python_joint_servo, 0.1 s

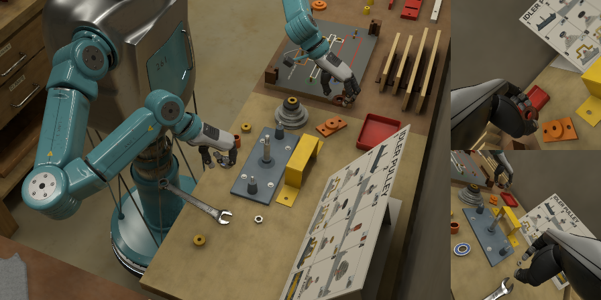R joints 39 67 -32 144 56 -80 43, 383 -232 1016, 0 0 -100, 94 34 0, 11, tips 15 28 124, 15 65 125, 6 43 74. L joints 79 40 -83 105 35 -66 65, 574 140 972, 15 -2 -99, -98 14 -15, 31, tips 15 -25 124, 24 -70 125, 6 -73 125. Torso joints 331. Base. Camera 730 -896 1899, -30 60 -74, 91 40 -4
right.servo_j([0.686, 1.166, -0.556, 2.508, 0.969, -1.403, 0.752])
right.gripper.move(0.011)
right.move_thumb(0.015, 0.028, 0.124)
right.move_index(0.015, 0.065, 0.125)
right.move_middle(0.006, 0.043, 0.074)
left.servo_j([1.377, 0.698, -1.449, 1.831, 0.619, -1.150, 1.138])
left.gripper.move(0.031)
left.move_thumb(0.015, -0.025, 0.124)
left.move_index(0.024, -0.070, 0.125)
left.move_middle(0.006, -0.073, 0.125)
torso.move(0.331)
base.move(0.000, 0.000, 0.000)

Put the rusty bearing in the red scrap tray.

right.servo_j([0.699, 1.168, -0.548, 2.512, 0.985, -1.412, 0.753])
right.gripper.move(0.012)
right.move_middle(0.006, 0.044, 0.074)
left.servo_j([1.412, 0.598, -1.471, 1.561, 0.681, -1.012, 1.028])
left.gripper.move(0.016)
left.move_thumb(0.017, -0.043, 0.120)
left.move_index(0.022, -0.060, 0.123)
left.move_middle(0.006, -0.064, 0.123)
torso.move(0.326)
